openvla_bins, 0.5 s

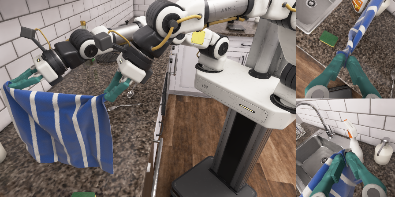R -316 -31 456, -78 58 -25, -56 -47 68, 2. L -84 -11 427, -60 74 30, -27 -54 80, 3. Camera 557, 0 -83 -56

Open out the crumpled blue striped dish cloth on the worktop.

128 128 128 128 128 128 0 128 128 128 128 128 128 17
